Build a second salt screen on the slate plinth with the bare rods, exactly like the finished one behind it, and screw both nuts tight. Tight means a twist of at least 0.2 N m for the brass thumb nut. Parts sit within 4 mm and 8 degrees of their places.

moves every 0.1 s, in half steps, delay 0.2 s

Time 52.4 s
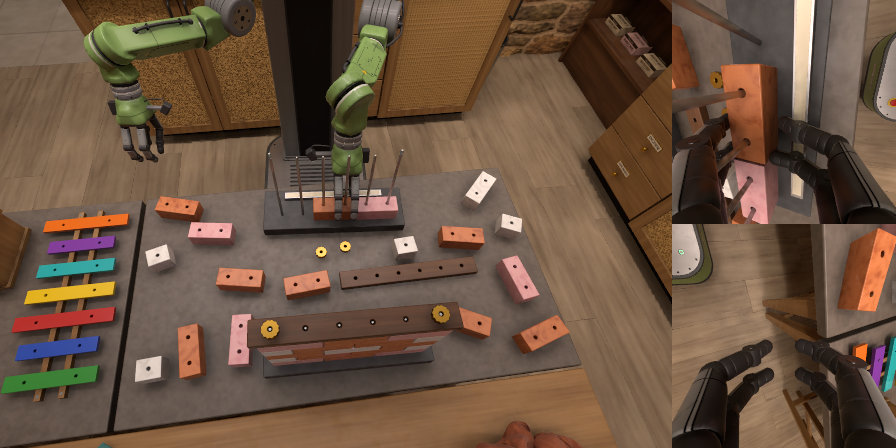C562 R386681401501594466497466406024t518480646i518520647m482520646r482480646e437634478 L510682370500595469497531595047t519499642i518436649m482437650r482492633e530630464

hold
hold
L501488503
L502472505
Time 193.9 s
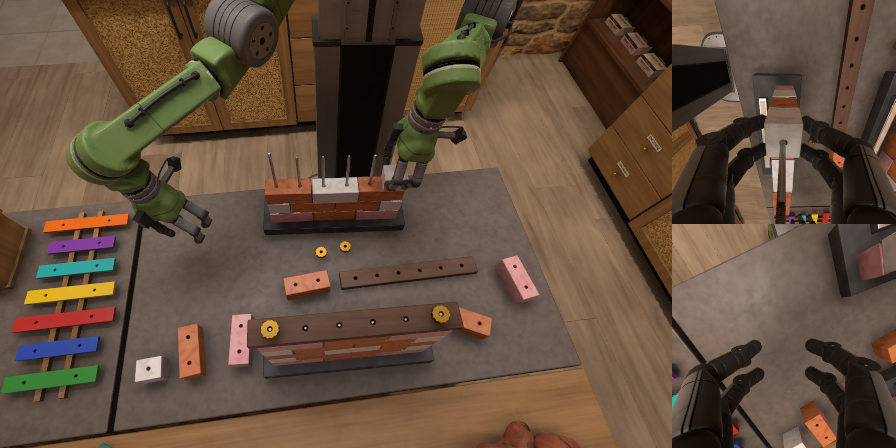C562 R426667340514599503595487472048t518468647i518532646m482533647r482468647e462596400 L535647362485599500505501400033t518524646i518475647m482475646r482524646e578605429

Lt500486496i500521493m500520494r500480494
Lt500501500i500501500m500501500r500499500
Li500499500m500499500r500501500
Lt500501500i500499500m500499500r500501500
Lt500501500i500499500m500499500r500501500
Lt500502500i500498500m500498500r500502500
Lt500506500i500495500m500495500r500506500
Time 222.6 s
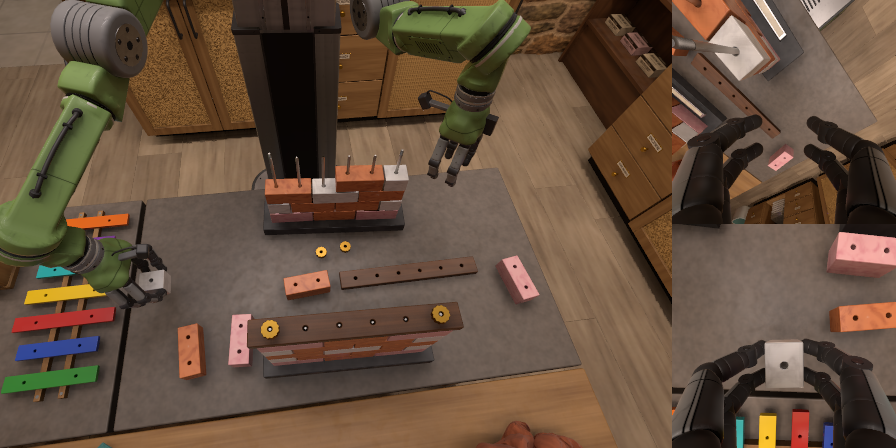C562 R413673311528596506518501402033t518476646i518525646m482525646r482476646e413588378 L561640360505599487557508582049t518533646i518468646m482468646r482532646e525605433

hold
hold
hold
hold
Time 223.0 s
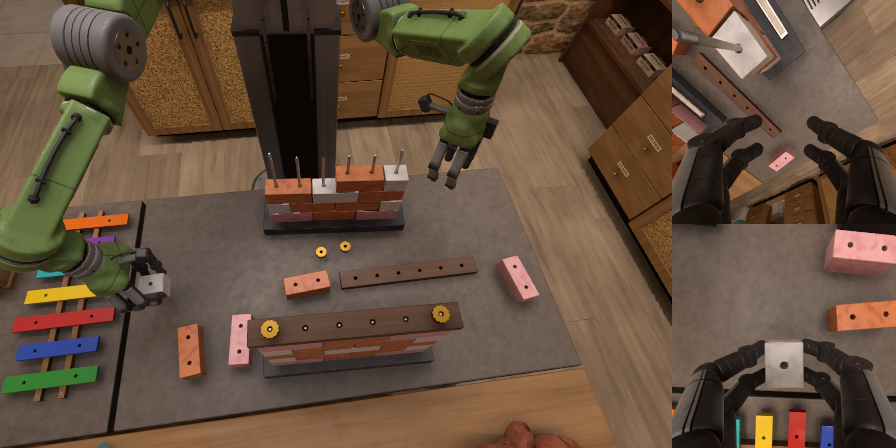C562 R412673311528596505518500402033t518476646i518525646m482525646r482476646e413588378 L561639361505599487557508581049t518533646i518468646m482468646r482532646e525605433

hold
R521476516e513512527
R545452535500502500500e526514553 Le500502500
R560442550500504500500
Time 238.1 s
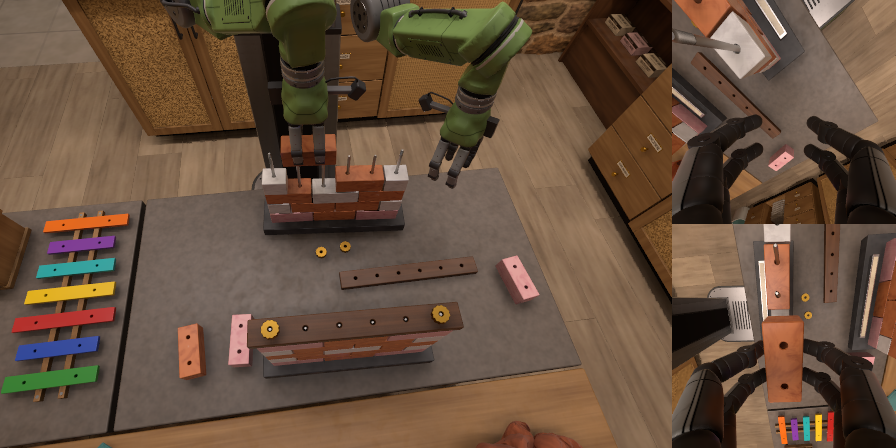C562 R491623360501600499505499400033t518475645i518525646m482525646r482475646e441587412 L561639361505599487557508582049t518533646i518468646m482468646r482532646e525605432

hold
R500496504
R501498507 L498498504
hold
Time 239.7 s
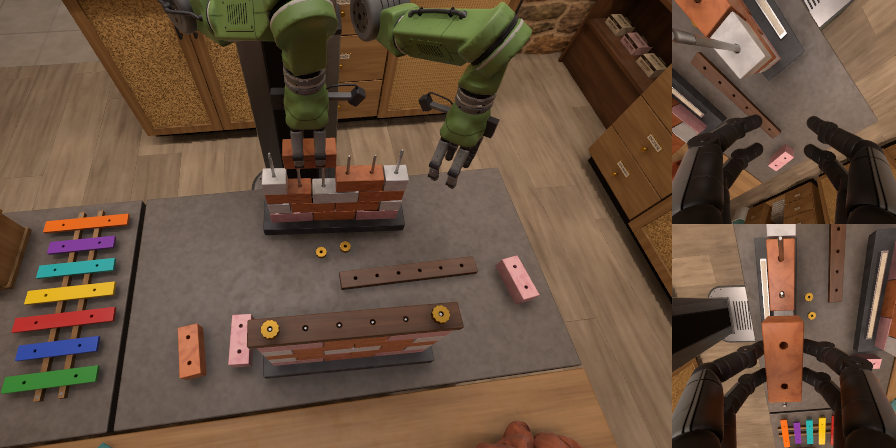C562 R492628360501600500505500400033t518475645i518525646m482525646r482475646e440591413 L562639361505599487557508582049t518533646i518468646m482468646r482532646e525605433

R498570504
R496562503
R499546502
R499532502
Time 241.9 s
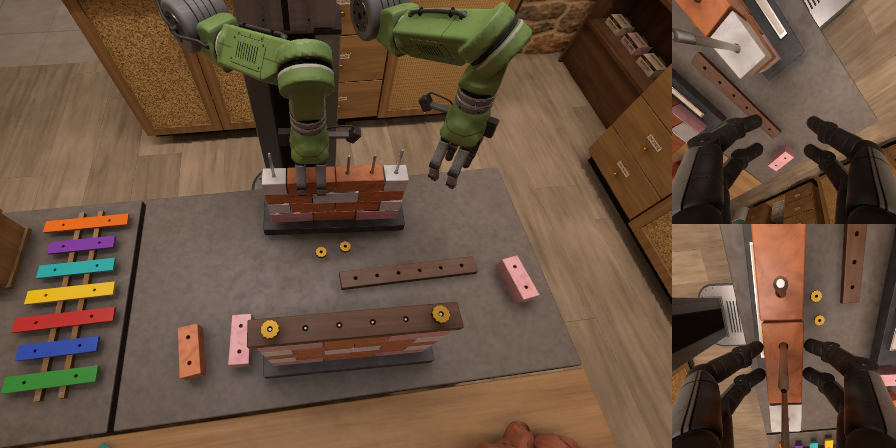C562 R492648361501600499505499400047t518468646i518532646m482531646r482468646e438601415 L561639361505599487557508582049t518533646i518468646m482468646r482532646e525605433

hold
Rt501500501m500501501
hold
R497488501t500498500i500502500m500502500r500498500
R497468501t500498500
R487450502
R469442504502500501500m500501500
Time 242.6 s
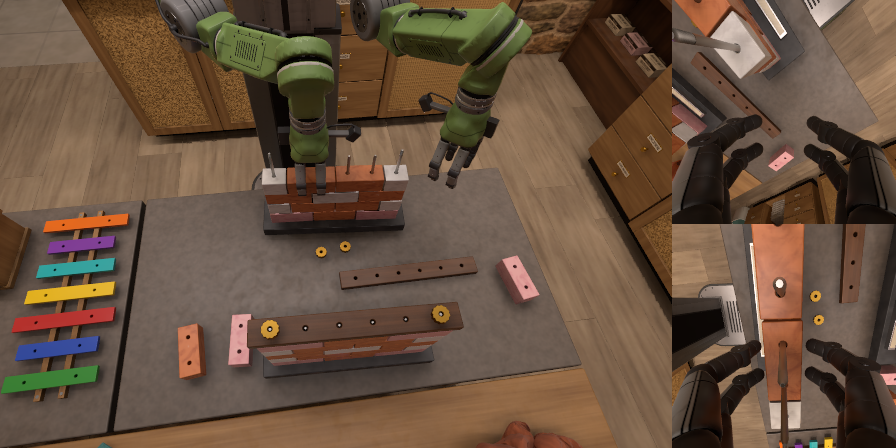C562 R492645360501600499505499400051t518466646i518533646m482533646r482467646e439599415 L562639361505599487557508582049t518533646i518468646m482468646r482532646e525605433

R445438505502502501500
R423438504500506500500
R410440504498514499500
R404442501494524499500e461484538 Le500498500
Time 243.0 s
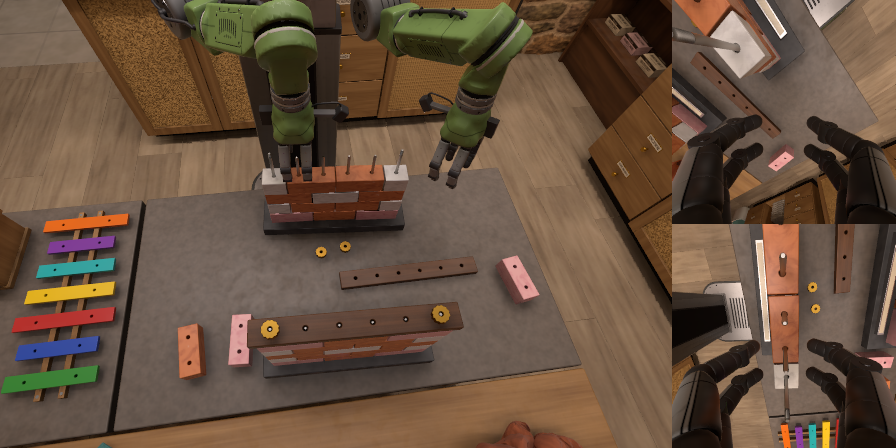C562 R481632361501600499503499400052t519466647i518534646m482534646r482467646e434593418 L562640361505599487557508581049t518533646i518468646m482468646r482532646e525605433

R404450489490532497500
R407462471490534497500
R419482448490534497500
R440506425488534496500
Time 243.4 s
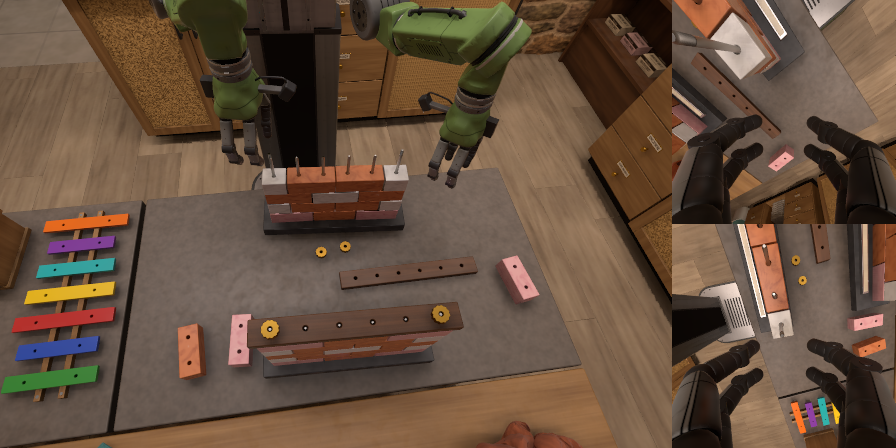C562 R461622358504600492482493402052t519466647i518534646m482534646r482467646e427590425 L561639361505599487557508581049t518533646i518468646m482468646r482532646e525605433

R459526410488534496500
R473540406488534493500
R479546407486534492500
R479546412487532491500
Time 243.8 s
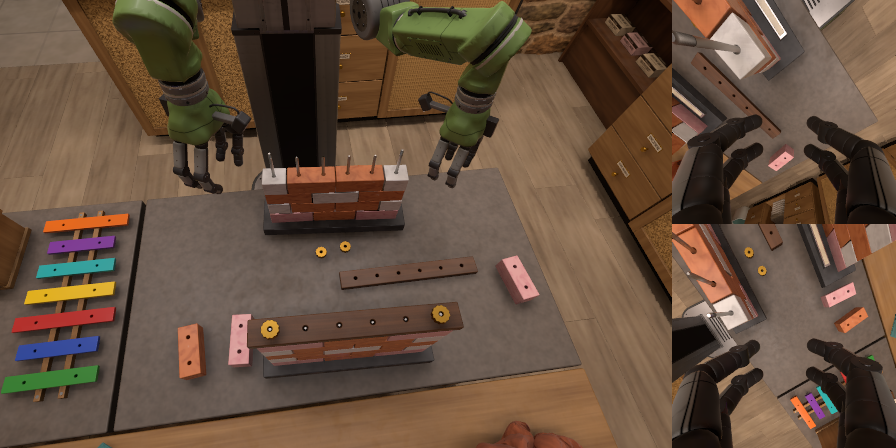C562 R452626340505599484458488410052t519466647i518534646m482534646r482467646e429596418 L561639361505599487557508581049t518533646i518468646m482468646r482532646e525605433

R477546415485532490500
R476548422485532490500
R475550423486532488500
R472550424486532488500
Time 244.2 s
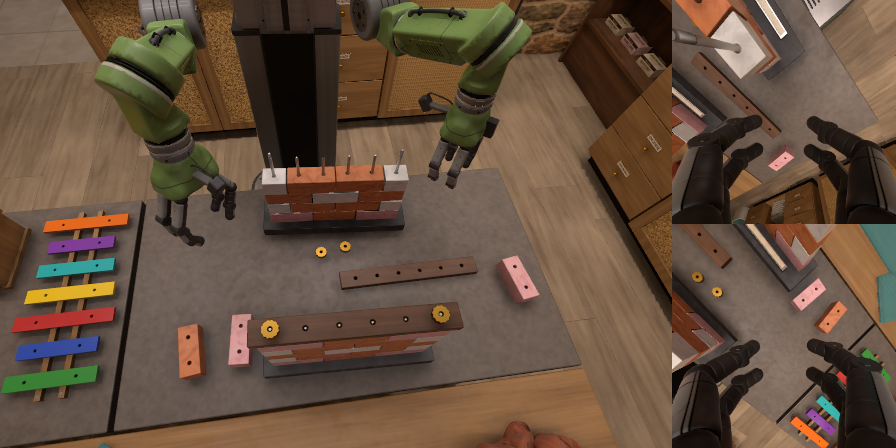C562 R448637322507597475437485424052t519466647i518534646m482534646r482467646e429601409 L561639361505599487557508581049t518533646i518468646m482468646r482532646e525605433

R470552425484530487500
R467554426484530487500
R465554425485530485500
R467552426486528484500
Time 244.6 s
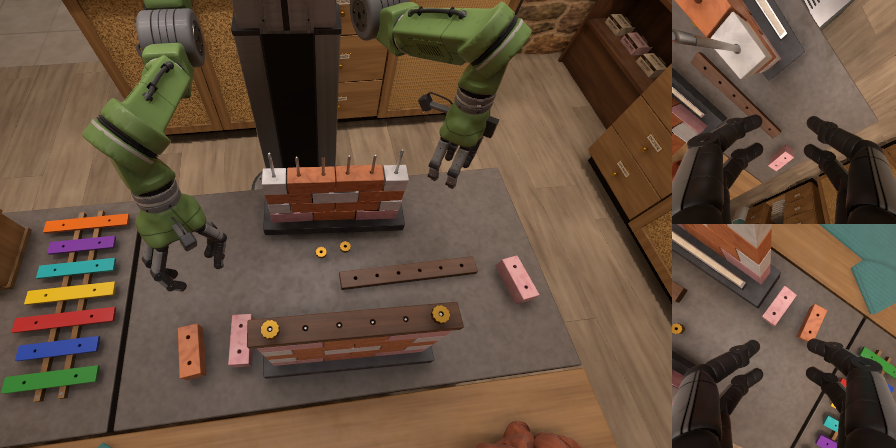C562 R441648305509593465420486441052t519466647i518534646m482534646r482467646e428604402 L561639361505599487557508581049t518533646i518468646m482468646r482532646e525605433

R469554427486528484500
R473558431486528484500
R475562441488526484500
R481566456488524484500
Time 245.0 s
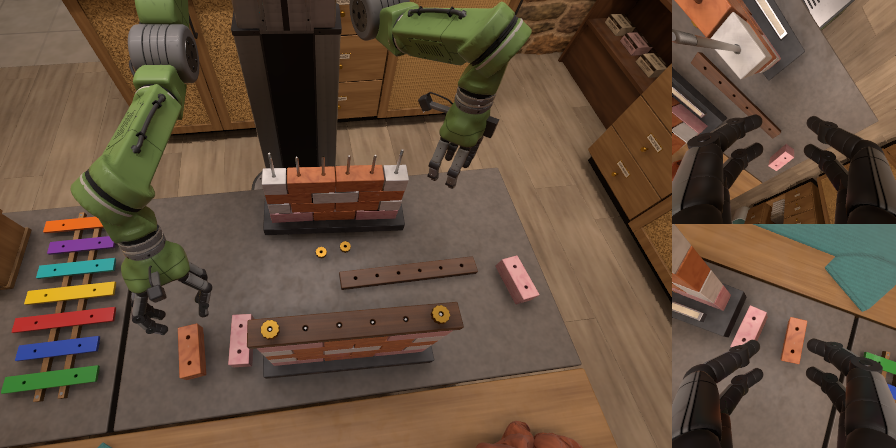C562 R435660289512589456409492460052t519466647i518534646m482534646r482467646e426606393 L561639361505599487557508582049t518533646i518468646m482468646r482532646e525605433

R487562473489522487500
R494550490491518491500
R497532501493510492500
hold
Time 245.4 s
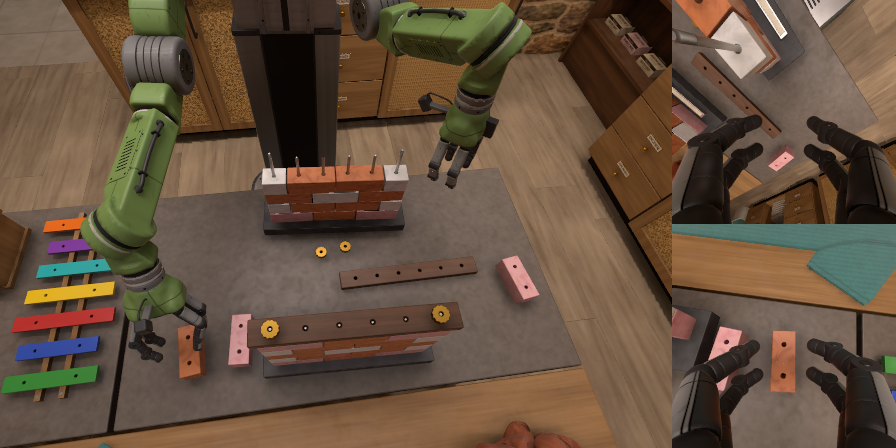C562 R432673282513585449403499475052t519466647i518534646m482534646r482467646e425607390 L561639361505599487557508582049t518533646i518468646m482468646r482532646e525605433

R498504504498502499500
hold
hold
R502510501499500502500
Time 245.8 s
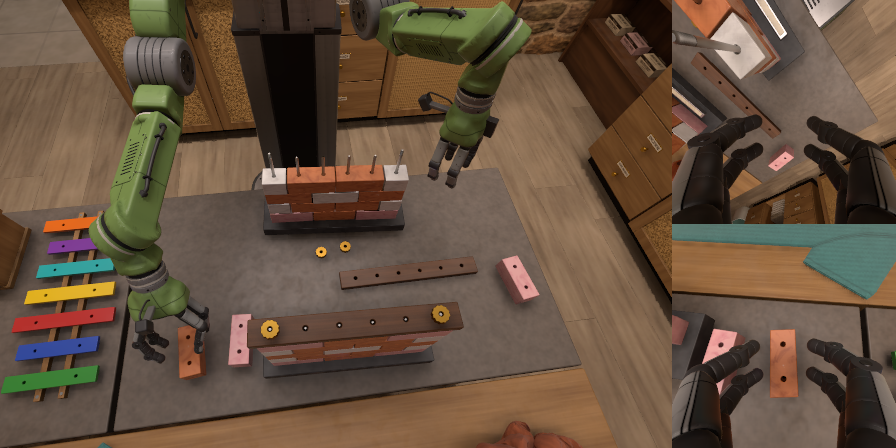C562 R432675282514584447403501477052t519466647i518534646m482534646r482467646e425608391 L561639361505599487557508582049t518533646i518468646m482468646r482532646e525605433

R504522502
R504534502
R499538502
R498540504
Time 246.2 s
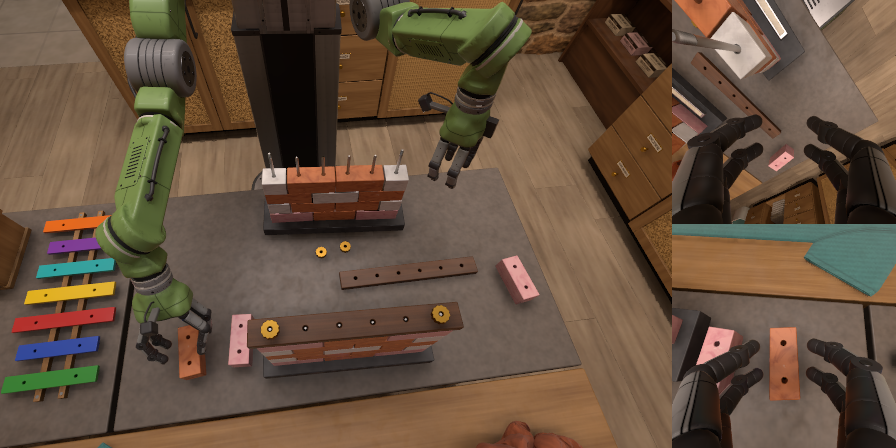C562 R433679282513584447403500477052t519466647i518534646m482534646r482467646e425609390 L561639361505599487557508582049t518533646i518468646m482468646r482532646e525605433

R496534503
R498526504
R501516503
R501506503
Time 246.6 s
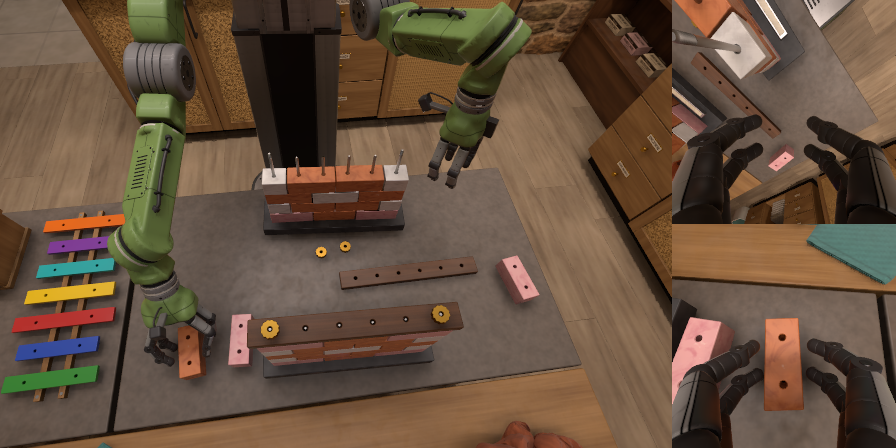C562 R432687282513584447403500477052t519466647i518534646m482534646r482467646e425609388 L561639361505599487557508582049t518533646i518468646m482468646r482532646e525605433

hold
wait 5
Rt500506500i500495500m500495500r500505500
Rt500511500i500489500m500489500r500511500
Rt500512500i500488500m500488500r500511500
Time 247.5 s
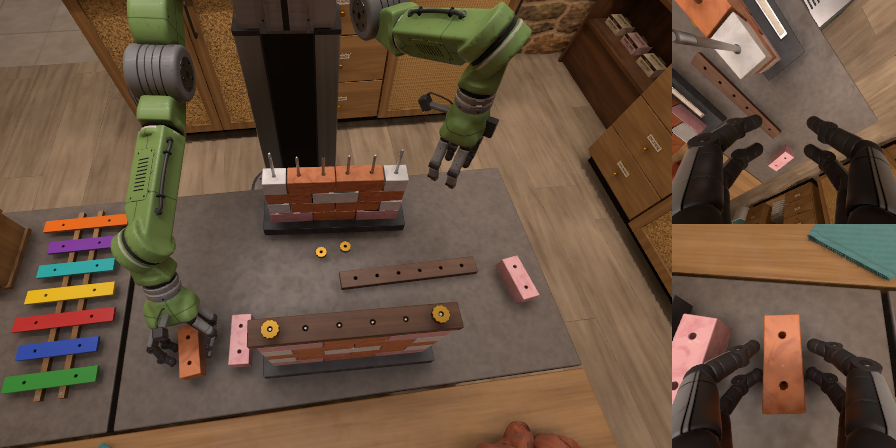C562 R432688282513584447403500477051t519466647i518534646m482534646r482467646e425609388 L561639361505599487557508582049t518533646i518468646m482468646r482532646e525605433

Rt500504499i500495499m500494499r500505499
Rt500513495i500482494m500482494r500518494
R500498500t500523490i500467485m500467485r500533485
Rt500528488i500462481m500462481r500538481
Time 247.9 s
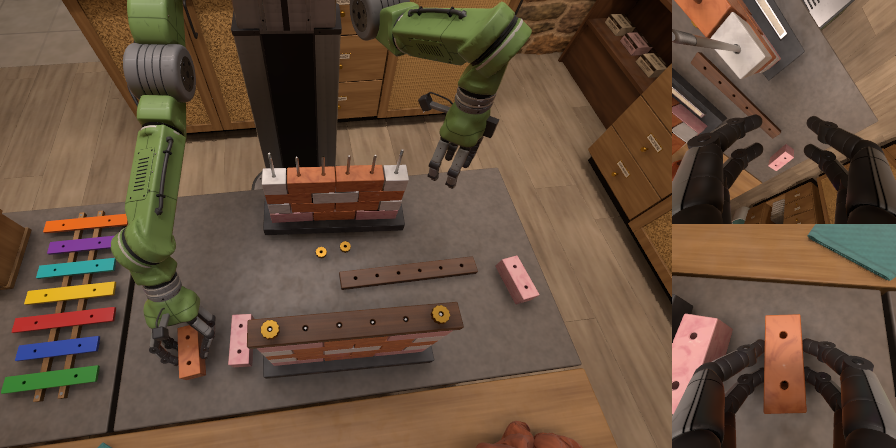C562 R432688282513584447403500477035t519474646i518526646m482526646r482474646e425609388 L561639361505599487557508582049t518533646i518468646m482468646r482532646e525605433

Rt500527488
R499492502r500537482
R496484503
R496470503
R498460504
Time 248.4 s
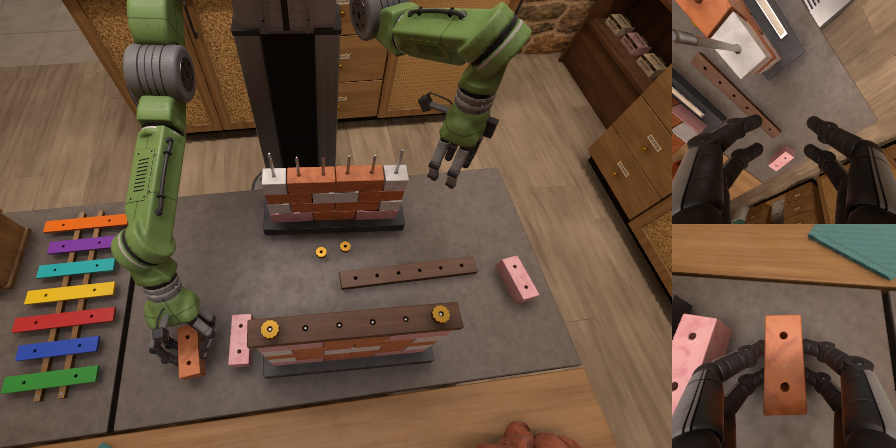C562 R432688282513584447403500477033t519476646i518525645m482525646r482476645e425609388 L561639361505599487557508582049t518533646i518468646m482468646r482532646e525605433

R501448503
R501440503
R501450503
R501474503
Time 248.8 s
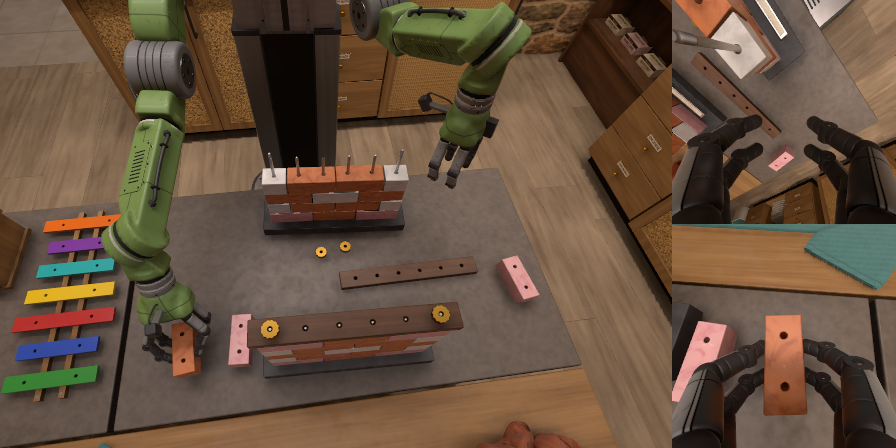C562 R432679282513584447403500477033t519476646i518525645m482525646r482476645e425609391 L561639361505599487557508582049t518533646i518468646m482468646r482532646e525605433

hold
hold
R511468517502488501500
R521440536504478505500
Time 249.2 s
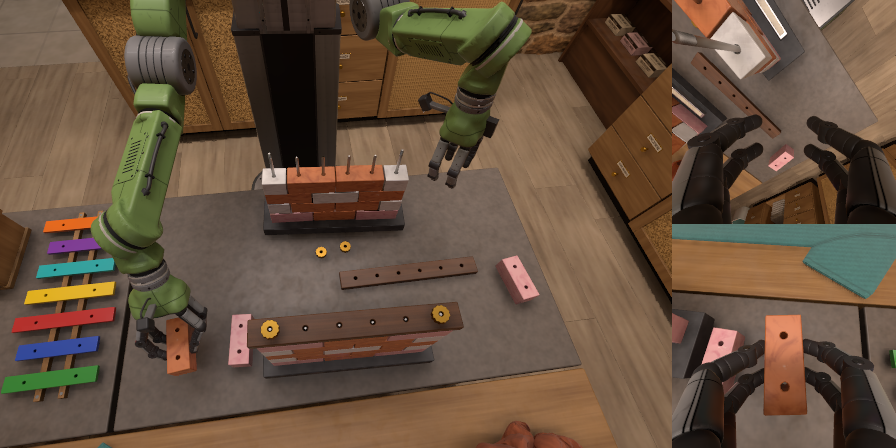C562 R432674283513584447403500477033t519476646i518525645m482525646r482476645e425608391 L561639361505599487557508582049t518533646i518468646m482468646r482532646e525605433

R530426546506472506500
R538430552507470504500
R544432553507470504500
R550440556507470504500
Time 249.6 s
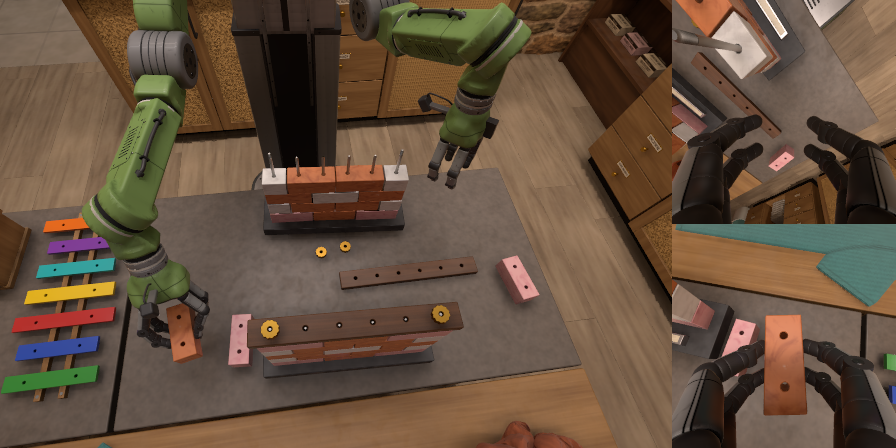C562 R437663290518586452408498462033t519476646i518525645m482525646r482476645e426607398 L561639361505599487557508582049t518533646i518468646m482468646r482532646e525605433

R552444555507468504500
R553450558506468501500
R554450560506468501500
R555450563504468500500
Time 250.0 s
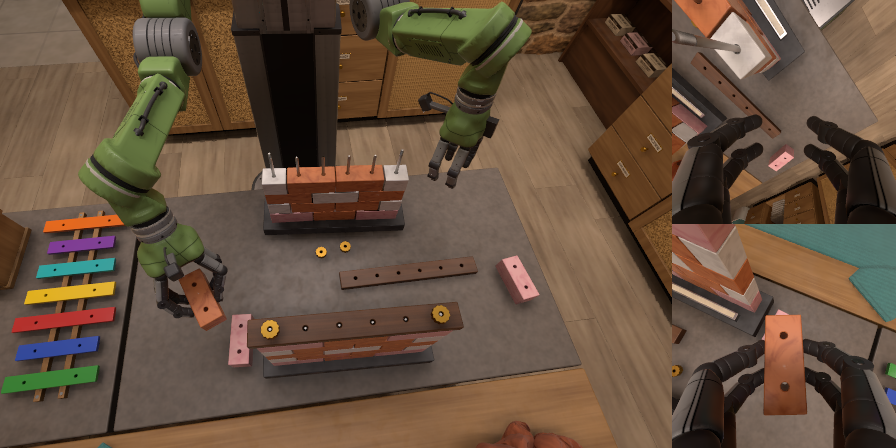C562 R448651302525588461418498442033t519476646i518525645m482525646r482476645e427605403 L561639361505599487557508582049t518533646i518468646m482468646r482532646e525605433

R557452564504468500500
R556456566504468500500
R556460566504468497500
R556464566502468496500
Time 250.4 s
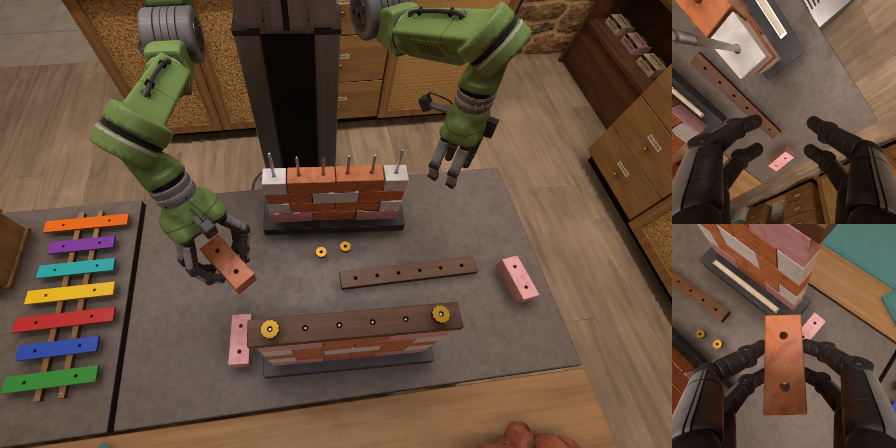C562 R460641315533590470434499425033t519476646i518525645m482525646r482476645e429603408 L561639361505599487557508582049t518533646i518468646m482468646r482532646e525605433

R557464567502468496500
R556464566503468495500
R556462566501468494500
R556464566501468494500
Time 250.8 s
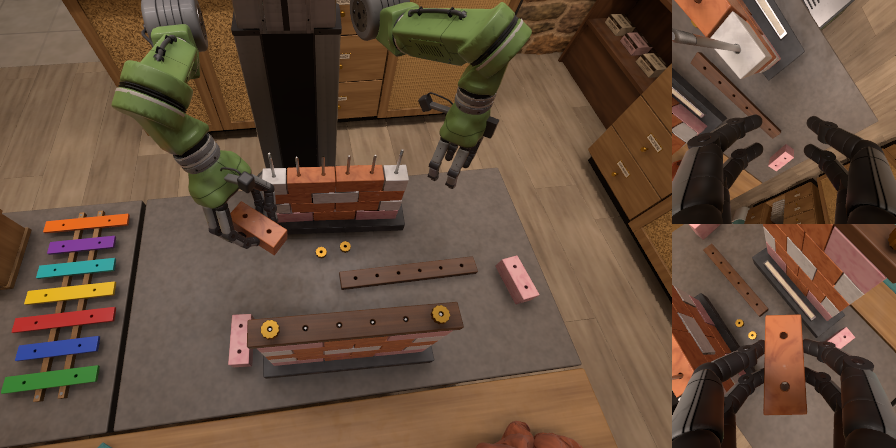C562 R473634329540589479452501412033t519476646i518525645m482525646r482476645e429601413 L561639361505599487557508582049t518533646i518468646m482468646r482532646e525605433

R557464567501468494500
R556466569499468493500
R559470568498468492500
R562476567498468490500
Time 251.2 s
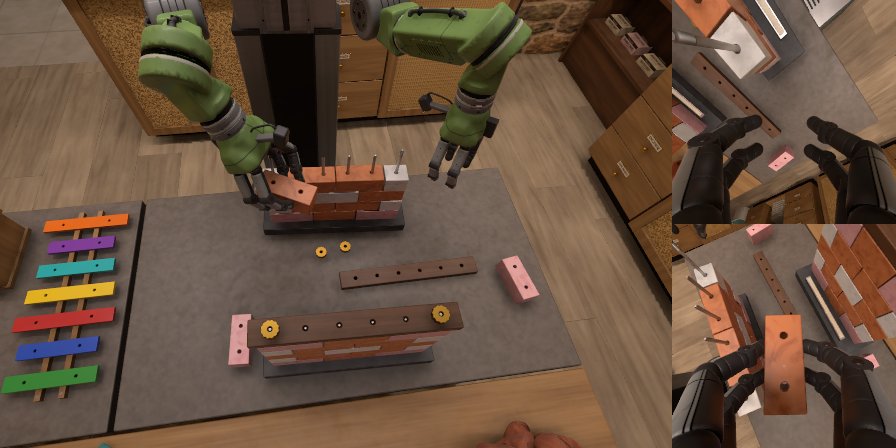C562 R485627342547587489474502404033t519476646i518525645m482525646r482476645e430599417 L561639361505599487557508582049t518533646i518468646m482468646r482532646e525605433

R560484566498470490500
R551490561498474490500
R537502549498478492500
R522510532498484495500
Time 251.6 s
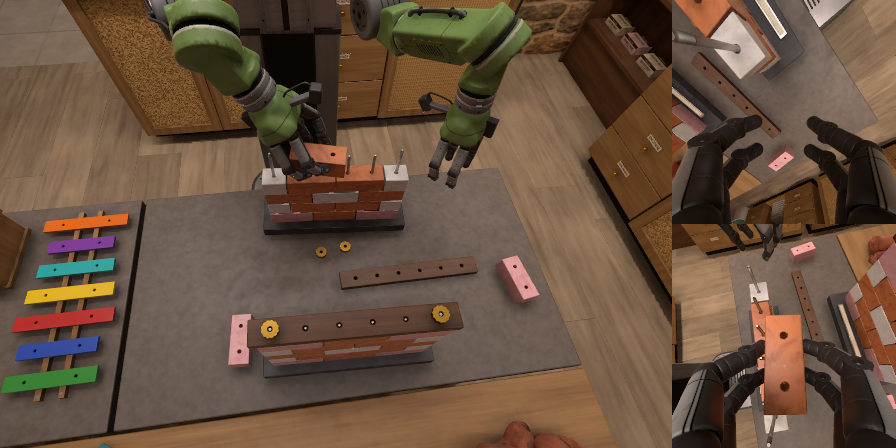C562 R498623356554584498495500400033t519476646i518525645m482525646r482476645e430599420 L561639361505599487557508582049t518533646i518468646m482468646r482532646e525605433

R509510516500492496500
hold
hold
hold
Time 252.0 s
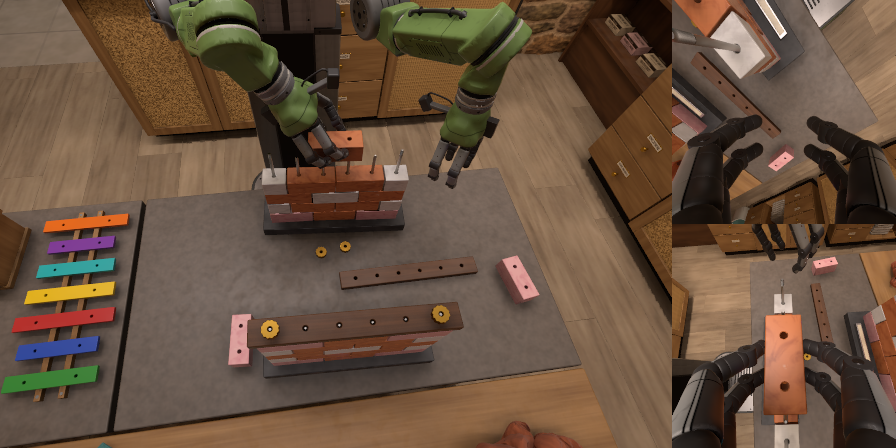C562 R503625362557582502505500400033t519476646i518525645m482525646r482476645e429600421 L561639361505599487557508582049t518533646i518468646m482468646r482532646e525605433

R501498503
hold
R501500503
R501504503
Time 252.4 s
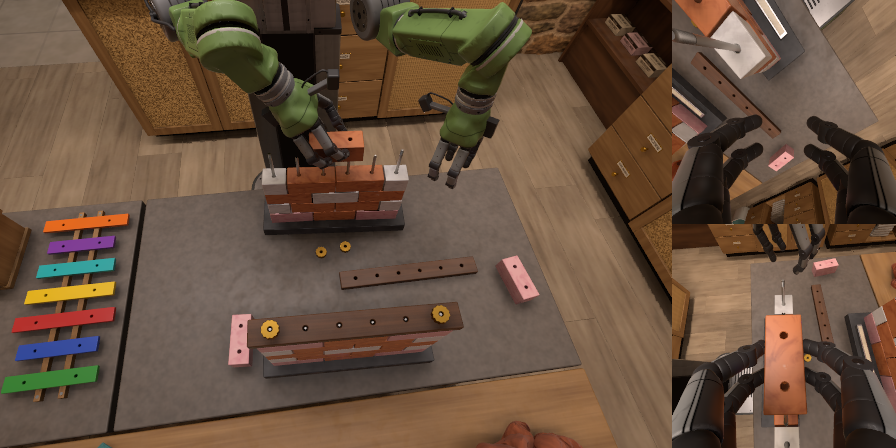C562 R503625362557582503505500400033t519476646i518525645m482525646r482476645e430600421 L561639361505599487557508582049t518533646i518468646m482468646r482532646e525605433

R499510502
R497514501
hold
hold
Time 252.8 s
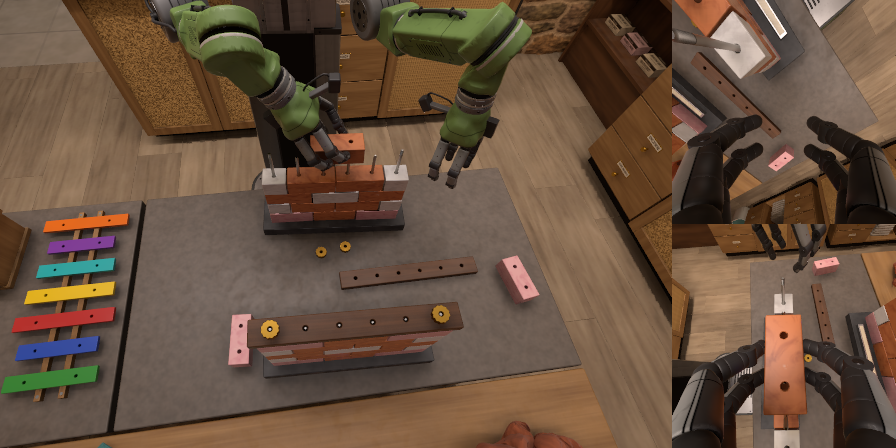C562 R503627361557582503505500400033t519476646i518525645m482525646r482476645e429601422 L561639361505599487557508582049t518533646i518468646m482468646r482532646e525605433

hold
R500498504
R500500504
R501510503
R501522503498500499500
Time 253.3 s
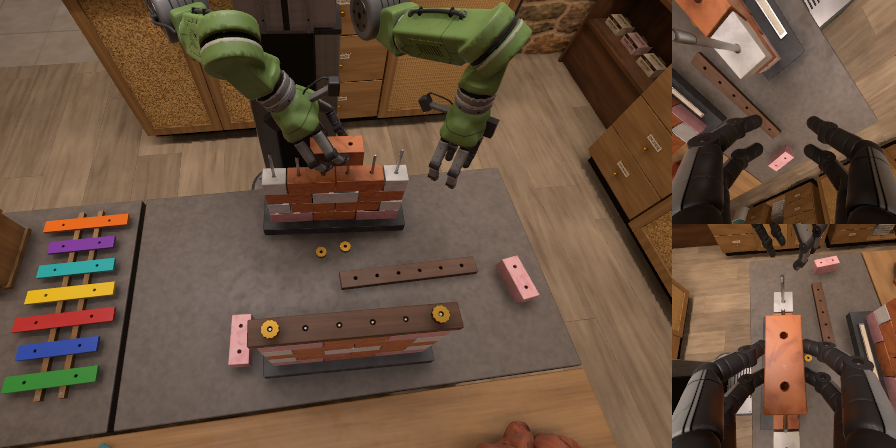C562 R503628361557582503505500400033t519476646i518525645m482525646r482476645e429601422 L561639361505599487557508582049t518533646i518468646m482468646r482532646e525605433

R501536503
R500542504
R500538504
R500530504
